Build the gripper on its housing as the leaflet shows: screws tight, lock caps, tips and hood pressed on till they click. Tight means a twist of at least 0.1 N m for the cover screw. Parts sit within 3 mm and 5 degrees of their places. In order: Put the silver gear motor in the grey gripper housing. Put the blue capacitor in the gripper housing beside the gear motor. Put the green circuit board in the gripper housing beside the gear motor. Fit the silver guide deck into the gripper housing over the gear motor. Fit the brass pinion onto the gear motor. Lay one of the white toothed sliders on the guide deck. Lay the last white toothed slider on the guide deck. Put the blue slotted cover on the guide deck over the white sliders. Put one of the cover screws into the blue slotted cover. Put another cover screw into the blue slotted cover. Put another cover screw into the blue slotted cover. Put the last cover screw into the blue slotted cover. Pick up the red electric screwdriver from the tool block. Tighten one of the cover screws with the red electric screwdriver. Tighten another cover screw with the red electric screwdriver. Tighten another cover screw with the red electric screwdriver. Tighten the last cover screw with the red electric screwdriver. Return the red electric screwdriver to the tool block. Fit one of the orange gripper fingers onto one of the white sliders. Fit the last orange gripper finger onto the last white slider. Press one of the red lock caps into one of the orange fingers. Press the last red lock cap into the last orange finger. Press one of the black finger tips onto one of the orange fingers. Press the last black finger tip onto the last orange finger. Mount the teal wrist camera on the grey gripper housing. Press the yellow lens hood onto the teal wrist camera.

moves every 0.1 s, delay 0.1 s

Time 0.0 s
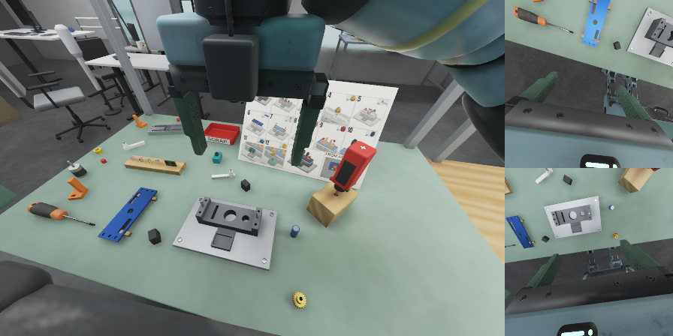C545 R498534291500600500599500483110e566514284 L411542281500600500599500484110e362502224 E509545

hold
R500496500 L500497500
R500489499e499489498 L500489499501500500500e498493500
R500481498501500500500e500480496 L500481499e497485501
R500478499e500476495 L500478499e498480501
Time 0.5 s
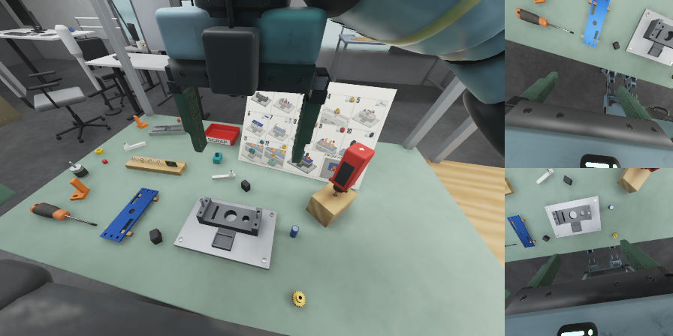C545 R498533291500600500599500483110e566515285 L411541282500600501599500483110e362504225 E509545

R500482501e500481496 L500482500e498481502
R500490502499500500500e500489498 L500489501499500500500e498486503
L500498502
R500502501 L500502501
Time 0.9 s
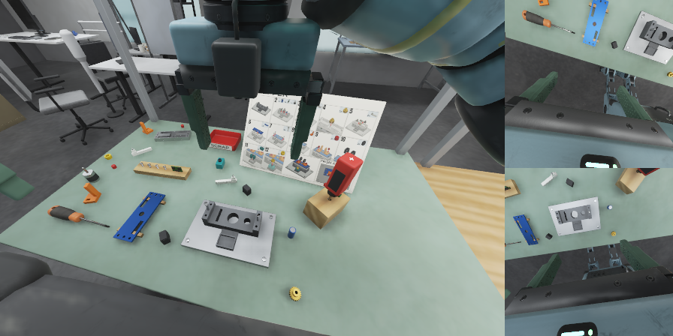C545 R499535295500600500599500483110e567515286 L411543286500600500599500484110e361505229 E509545

hold
hold
hold
hold
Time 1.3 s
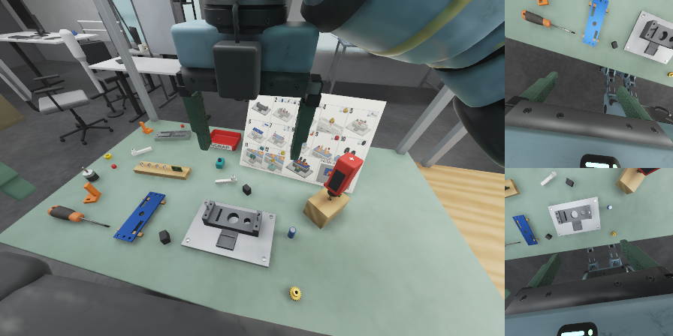C545 R499535295500600500599500483110e567515287 L411543286500600500599500483110e361504229 E509545

L499500502
L497501504502499499500
L494502508504497498500
R500500500 L492503511505496498500
L490504514506496497500
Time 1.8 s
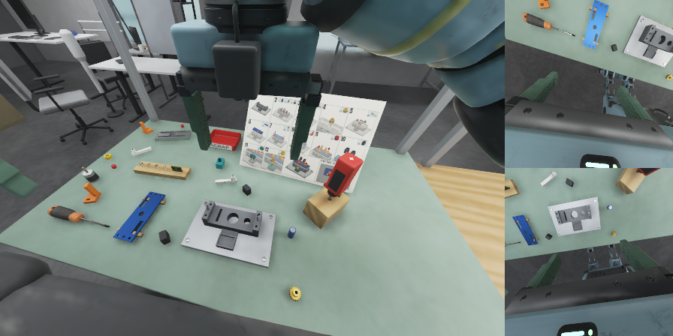C545 R499535295500600500599500483110e567515286 L410544287501600503599499486110e360506229 E509545

L489505518508496497500e491522501
L488506522509495497500e490525504
L488507525510495496500e491526506
L489507527510495496500e492526507
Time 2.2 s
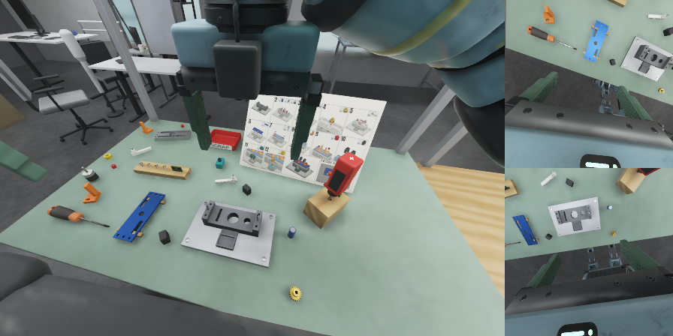C545 R499535295500600500599500483110e567515286 L405546295506599514600496492110e357515230 E509545

L491508529510495497500e493527511
L492508532511495497500e495528515
L495506535512496498500e496527517
L498505537511497499500e498524521
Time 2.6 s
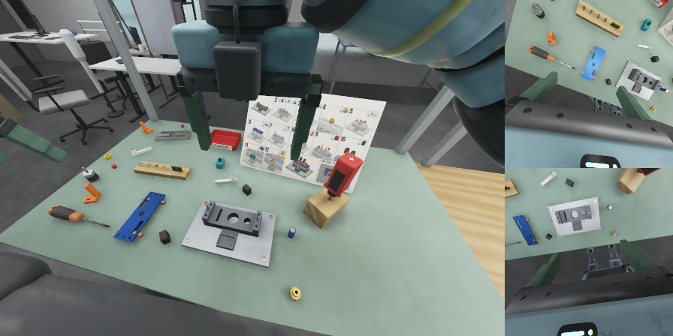C545 R499535295500600500599500483110e567515287 L401550308510595530600490498110e353527234 E509545

L502503537511497499500e500521524
L505501537511498500500e502518525
L507497537512499501500
L510496536511499502500
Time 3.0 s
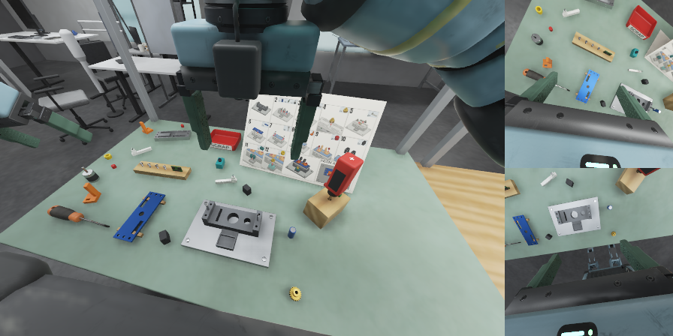C545 R499535295500600500599500483110e567515286 L401551324510588546599489501110e354536245 E509545

L512493534511499503500
L512491531511500503500
L513489528510500503500
L512488523509500504500e507495518
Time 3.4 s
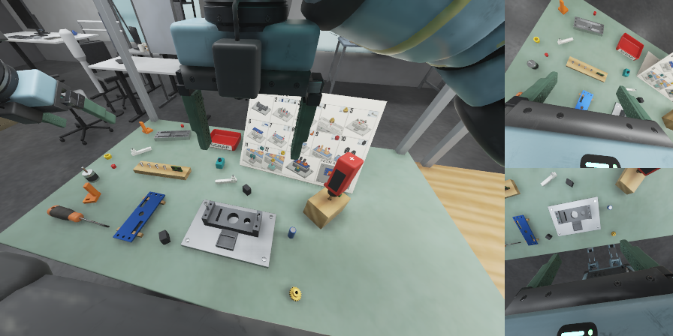C545 R499535295500600500599500483110e567515286 L406548339506580560600493500110e357543258 E509545

L511489520508501504500e503481508
Re501499499 L509489516507501503500e502482504
L508493512505500502500e502493506
L505493508504500502500e502496506
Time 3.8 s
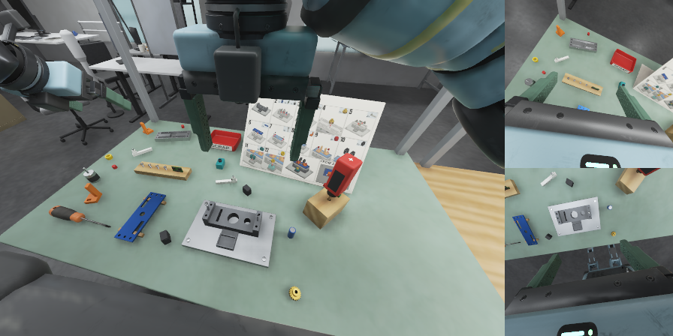C545 R499536295500600500599500484110e567515287 L411544349502573569600498498110e360539264 E509545

L503496504e501498503
L501498501501500500500
hold
hold
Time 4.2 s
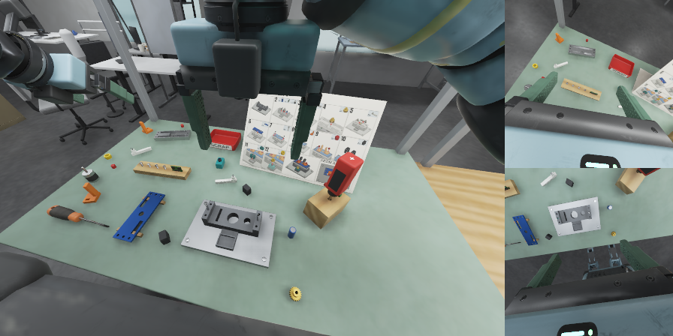C545 R499535295500600500599500483110e567514286 L413541351501570571600500498110e361538266 E509545

hold
R514501502502500500500e516494496
R529502505505501499500e535485489
R543502507508502499500e547478481
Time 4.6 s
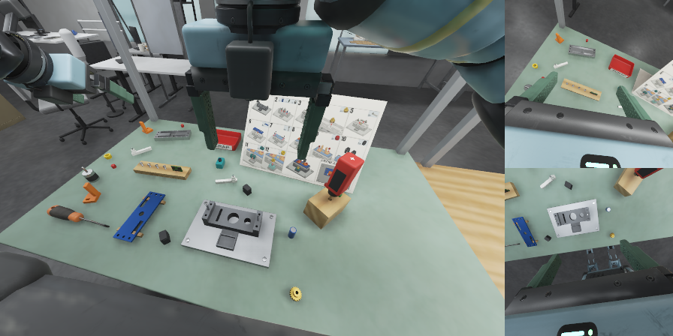C545 R503535296500600503599500483110e570513285 L413541351501570572600500498110e361538266 E509545

R551503508509502498500e554478474 L501500500
R555503509509502498500e555478467
R555502510510502498500e552484465
R555503510510502498500e548500471
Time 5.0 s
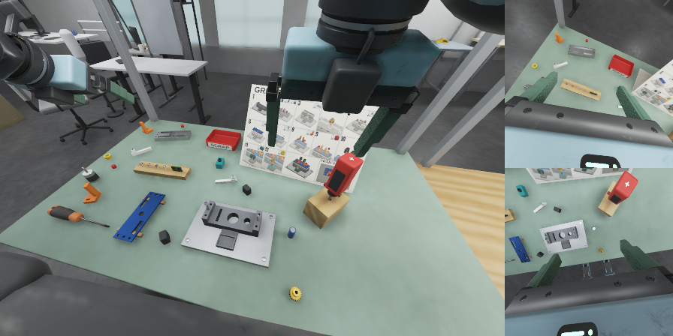C545 R525537299503599517598500480110e592504274 L413541351501570572600500498110e361538266 E509545

R556504510510502498500e545511474
R556504510510502498500e543514472
R554503509510502497500
R554502510510502497500
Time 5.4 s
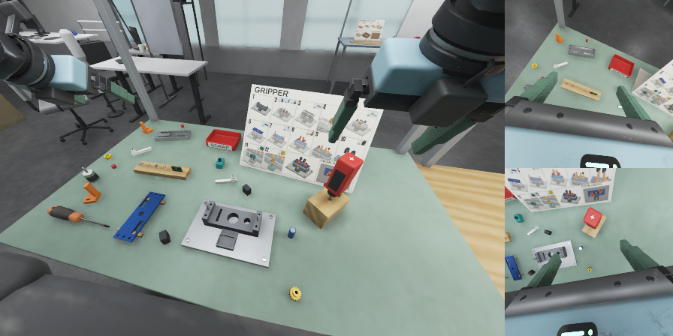C545 R550538304507595532597501477110e613507262 L413542351501570571600500498110e361538266 E509545

R554502510510502497500
R555502510510502497500
R557502509510502497500e529519462
R557502510510502497500
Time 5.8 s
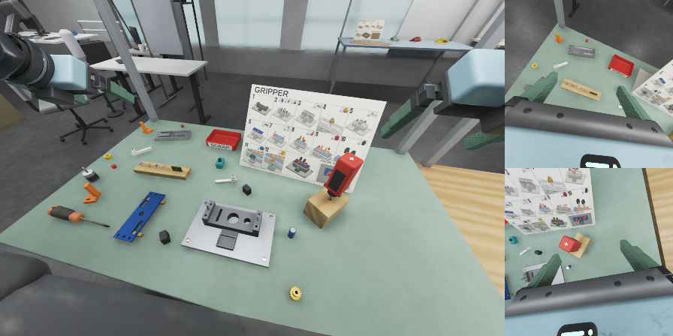C545 R574539308512588545597500475110e628516248 L413541351501570572600500498110e361538266 E509545

R557502511510502497500
R555503510510502497500
R555503508510503497500
R554502508510503497500
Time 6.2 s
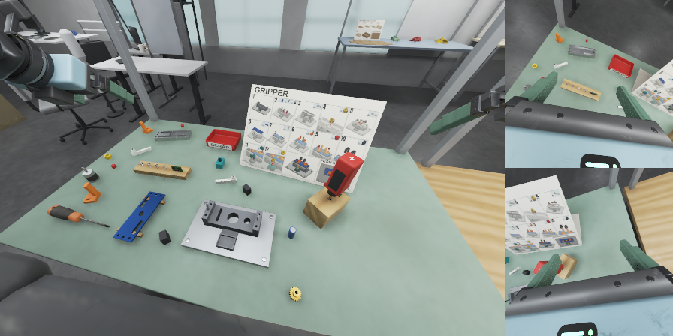C545 R599540312517580558596500472110e638525231 L413541351501570572600500498110e361538266 E509545

R552502508510502497500
R543501506508502497500
R530501504506501498500
R515500503
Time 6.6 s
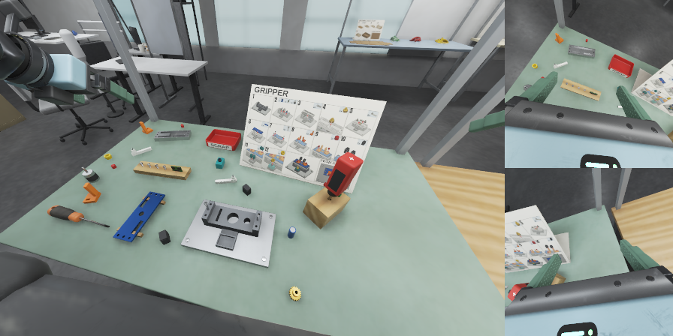C545 R619541315522571567595500469110e642533218 L413541351501570572600500498110e360538266 E509545

hold
hold
hold
R500500500
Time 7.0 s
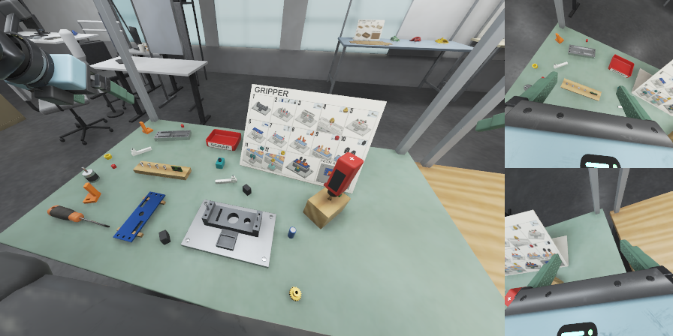C545 R622541316522570568595500469110e642534216 L413541351501570572600500498110e361538266 E509545

hold
E493496
E477488
E462479
E461479
hold
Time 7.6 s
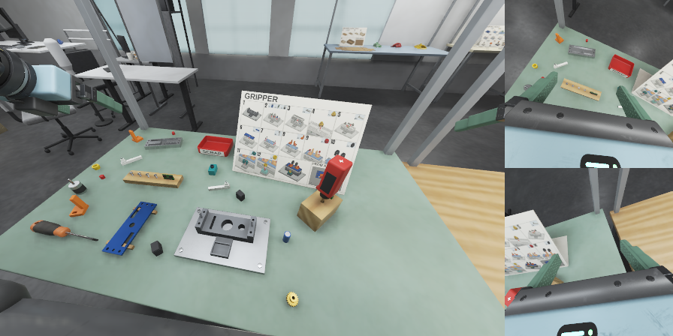C543 R615542324517570569597500476110e643535226 L404542343496570571600500506110e358538255 E505543

hold
hold
hold
hold
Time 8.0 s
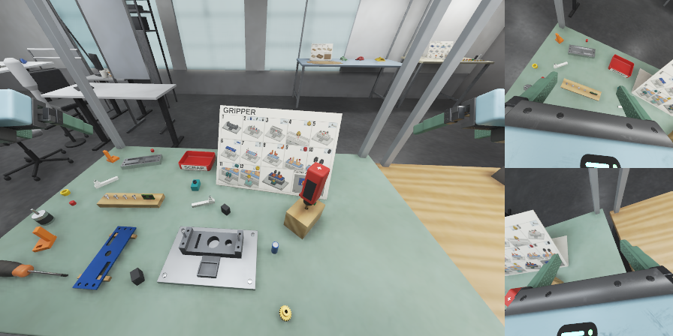C540 R606543333510570571599500485110e643536238 L394543334489570571599500515110e357540241 E500540

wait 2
L490508498497495500460
L478517496493488499460
L467526495489482497460
L461532494486478495460
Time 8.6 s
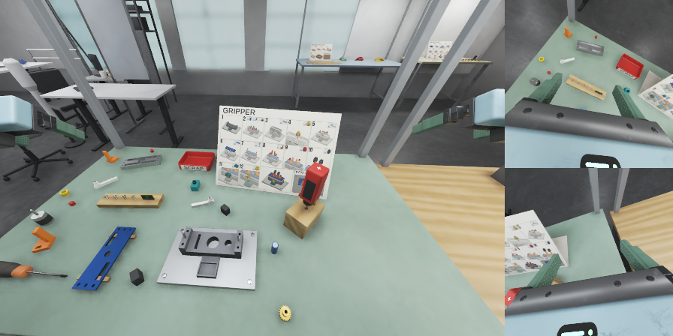C540 R606543333510570571599500485110e643536239 L388548333482575564596500527087e357540241 E500540

L458535494486476493466
L457535494486475492500
L458535493487475491500
L460535493488476491500
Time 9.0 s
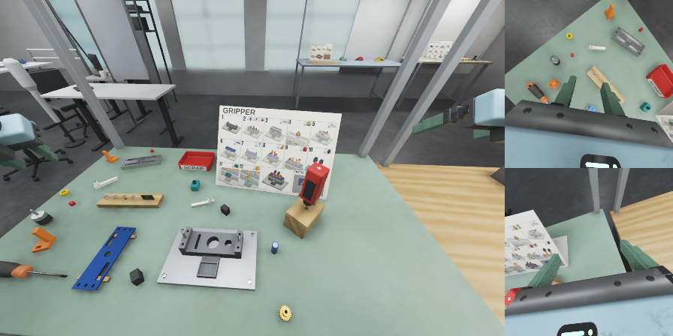C540 R606543333510570571599500485110e643536238 L369563330473589538580499560046e357542242 E500540

L461535492489476489500
L462536492490475488500
L462535493491475487500
L462533495492476487500
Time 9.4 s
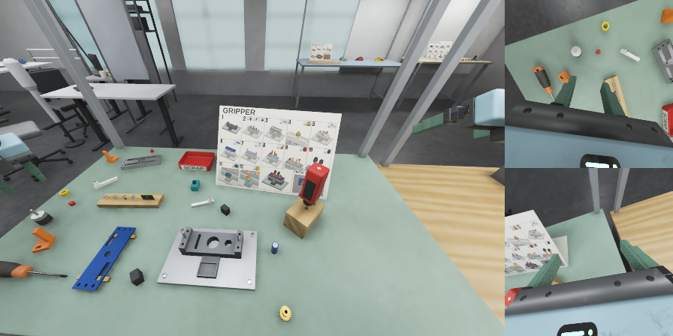C540 R606543333510570571599500485110e643536238 L352579327480597513552500585046e358545245 E500540

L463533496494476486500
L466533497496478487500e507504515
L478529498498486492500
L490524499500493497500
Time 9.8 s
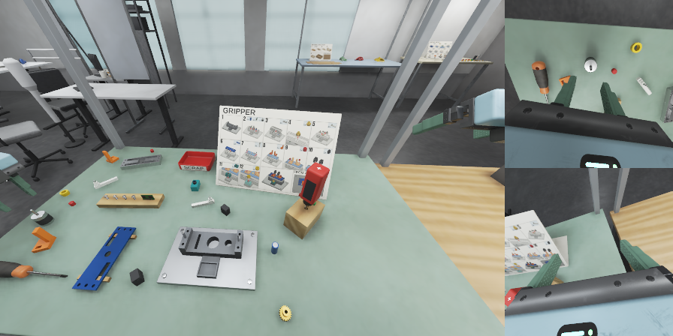C540 R606543333510570571599500485110e643536238 L336594325498600500520501598046e360548251 E500540

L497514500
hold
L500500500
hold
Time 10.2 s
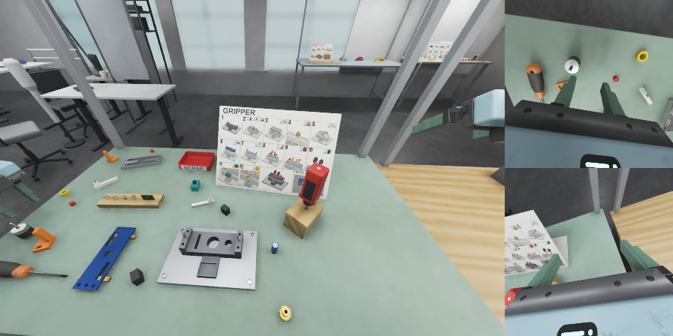C540 R606543333510570571599500485110e643536238 L335599325500600500517500599046e361549252 E500540

L500500500
L499500499500499500500
L497499493500495500500
L495499485500489500500
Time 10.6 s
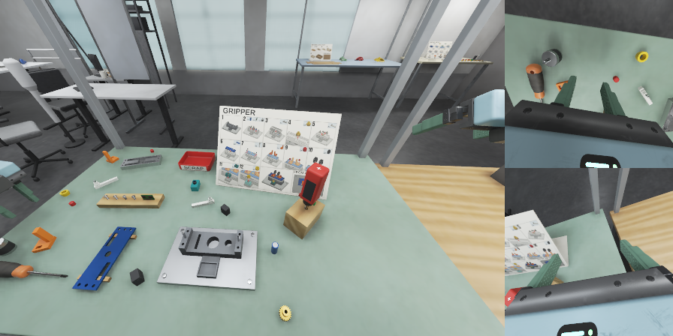C540 R606543333510570571599500485110e643536238 L335599324500600500516500599046e361549252 E500540

L492499478500484500500
L490499475500481499500
L491499478500483499500
L494499485500488500500
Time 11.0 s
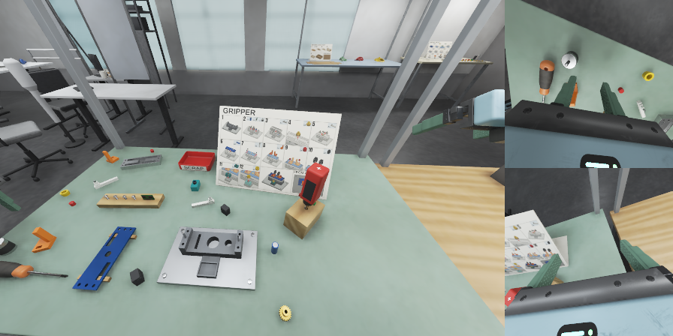C540 R606543333510570571599500485110e643536239 L331599315500600500491500600046e357548244 E500540

L498499493500494500500
hold
L500500500
hold
L499500499
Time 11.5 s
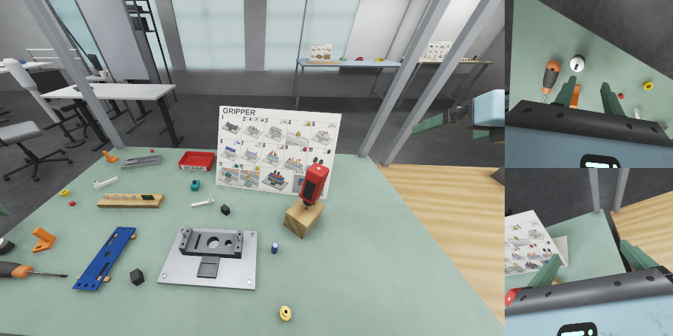C540 R606543333510570571599500485110e643536238 L330598312500600500483500599046e356548239 E500540

L498500492
L496500484
L495500481
L496500484
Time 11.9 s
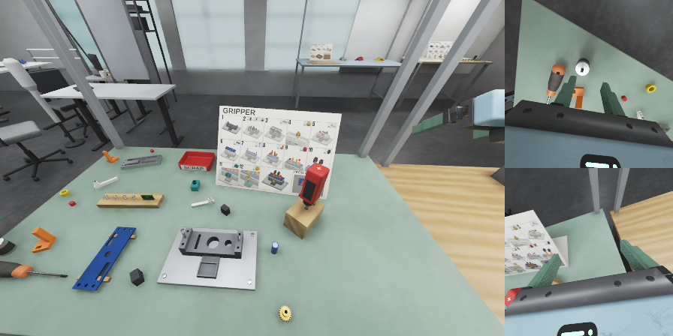C540 R606543333510570571599500485110e643536238 L329598307500600500483500599046e355547236 E500540

L498500491
L499500497
hold
hold
L500508500
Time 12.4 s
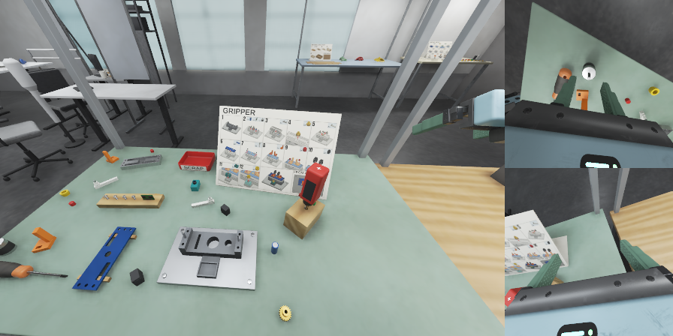C540 R606543333510570571599500485110e643536238 L328598304500600500483500599046e354546232 E500540

L500517500
L499523500
L499524500
L500523500
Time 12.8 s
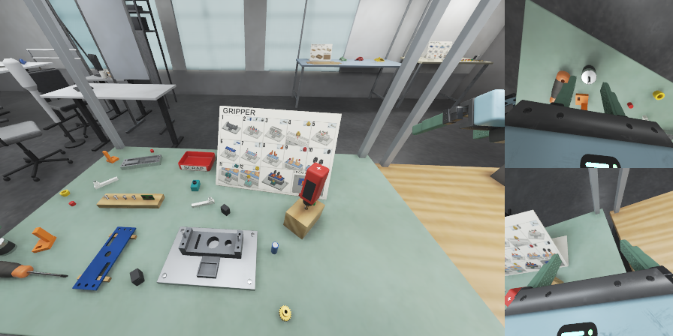C540 R606543333510570571599500485110e643536238 L328605304500600500483500599046e354547232 E500540

L501519499
L500511499
hold
hold
